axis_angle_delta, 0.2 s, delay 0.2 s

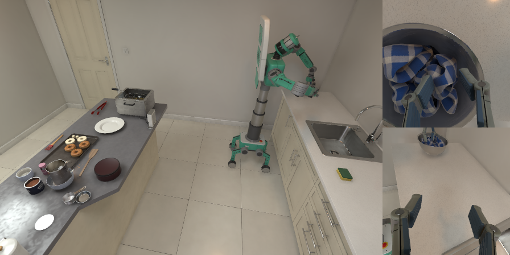R 418 -217 263, 43 75 -50, 87 -50 0, 72. L 562 327 116, 3 -8 -100, -94 -34 0, 42. Base. Camera -424 -2171 1107, -15 80 -58, 98 19 1

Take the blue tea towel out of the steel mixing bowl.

right position: 0.0 0.0 0.0
left position: 0.0 0.0 0.0; gripper: 0.6
base: 0.0 0.0 0.0
